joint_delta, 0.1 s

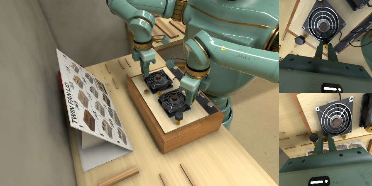R joints 118 36 -95 113 140 -108 -49, 439 -130 165, 0 1 -100, 34 94 1, 17. L joints 119 31 -96 112 140 -106 31, 433 97 165, 0 -1 -100, -99 -13 0, 17. Torso joints 269. Base. Camera 843 324 660, -44 -55 -71, -74 67 -6

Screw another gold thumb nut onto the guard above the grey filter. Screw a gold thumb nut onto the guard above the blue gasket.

R551490437496498556739483 L450504556497507431261483 B500500500
